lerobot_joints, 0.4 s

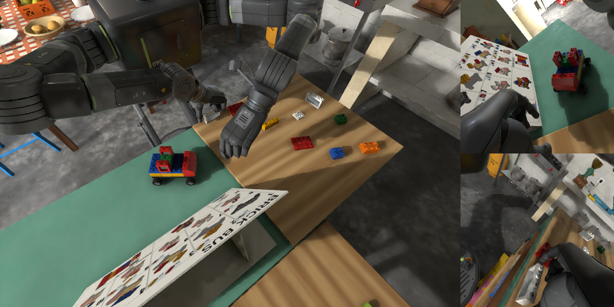R joints 118 28 -111 127 98 -33 1, 305 31 45, 0 0 -100, -7 100 0, 58, tips 15 -3 124, 15 96 125, 6 44 74, -10 40 66, -22 39 60. L joints 107 24 -92 87 112 -57 -22, 511 -25 112, 0 0 -100, -16 99 0, 28, tips 15 -17 124, 15 -77 125, 7 -43 74, -10 -40 66, -22 -39 60. Torso joints 207. Base. Camera 768 -229 592, -44 32 -84, 59 80 -1
{"right_j1.pos": 118.4, "right_j2.pos": 27.6, "right_j3.pos": -111.4, "right_j4.pos": 127.2, "right_j5.pos": 98.0, "right_j6.pos": -33.1, "right_j7.pos": 0.9, "right_grip.pos": 60, "right_thumb_x.pos": 15.3, "right_thumb_y.pos": -2.7, "right_thumb_z.pos": 124.4, "right_index_x.pos": 14.6, "right_index_y.pos": 96.0, "right_index_z.pos": 125.4, "right_middle_x.pos": 6.4, "right_middle_y.pos": 43.7, "right_middle_z.pos": 74.2, "right_ring_x.pos": -10.1, "right_ring_y.pos": 40.4, "right_ring_z.pos": 65.9, "right_little_x.pos": -21.6, "right_little_y.pos": 39.2, "right_little_z.pos": 59.5, "left_j1.pos": 107.5, "left_j2.pos": 24.2, "left_j3.pos": -92.4, "left_j4.pos": 86.7, "left_j5.pos": 112.2, "left_j6.pos": -57.2, "left_j7.pos": -21.9, "left_grip.pos": 29, "left_thumb_x.pos": 15.0, "left_thumb_y.pos": -16.8, "left_thumb_z.pos": 124.1, "left_index_x.pos": 14.9, "left_index_y.pos": -76.6, "left_index_z.pos": 125.5, "left_middle_x.pos": 6.6, "left_middle_y.pos": -43.4, "left_middle_z.pos": 74.3, "left_ring_x.pos": -9.9, "left_ring_y.pos": -40.3, "left_ring_z.pos": 66.0, "left_little_x.pos": -21.6, "left_little_y.pos": -39.0, "left_little_z.pos": 59.8, "t1.pos": 206.7, "forward.pos": 0.0, "left.pos": 0.0, "turn_left.pos": 0.0}

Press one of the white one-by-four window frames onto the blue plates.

{"right_j1.pos": 117.5, "right_j2.pos": 27.1, "right_j3.pos": -112.5, "right_j4.pos": 127.1, "right_j5.pos": 95.5, "right_j6.pos": -32.1, "right_j7.pos": 2.2, "right_grip.pos": 59, "right_thumb_x.pos": 15.3, "right_thumb_y.pos": -0.2, "right_thumb_z.pos": 124.5, "right_index_x.pos": 15.2, "right_index_y.pos": 93.6, "right_index_z.pos": 125.4, "right_middle_x.pos": 6.5, "right_middle_y.pos": 43.7, "right_middle_z.pos": 73.6, "right_ring_x.pos": -10.1, "right_ring_y.pos": 40.4, "right_ring_z.pos": 66.1, "right_little_x.pos": -21.0, "right_little_y.pos": 39.2, "right_little_z.pos": 59.0, "left_j1.pos": 107.5, "left_j2.pos": 24.2, "left_j3.pos": -92.4, "left_j4.pos": 86.7, "left_j5.pos": 112.1, "left_j6.pos": -57.1, "left_j7.pos": -21.9, "left_grip.pos": 29, "left_thumb_x.pos": 15.1, "left_thumb_y.pos": -17.4, "left_thumb_z.pos": 124.1, "left_index_x.pos": 15.0, "left_index_y.pos": -76.6, "left_index_z.pos": 125.4, "left_middle_x.pos": 6.6, "left_middle_y.pos": -43.5, "left_middle_z.pos": 73.6, "left_ring_x.pos": -9.9, "left_ring_y.pos": -40.4, "left_ring_z.pos": 66.1, "left_little_x.pos": -21.4, "left_little_y.pos": -39.0, "left_little_z.pos": 59.8, "t1.pos": 206.7, "forward.pos": 0.0, "left.pos": 0.0, "turn_left.pos": 0.0}
